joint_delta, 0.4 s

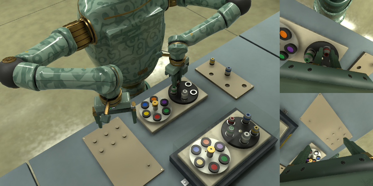R joints 129 62 -114 116 -109 106 -133, 431 -299 1043, 0 0 -100, -49 -87 0, 108. L joints 106 23 -110 130 109 -86 -37, 321 70 909, 0 0 -100, -20 98 0, 23. Torso joints 302. Camera 936 -494 1764, -58 34 -74, 58 81 -8

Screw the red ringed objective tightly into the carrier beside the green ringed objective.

R500501500500500500499500 L491500511498504486394494
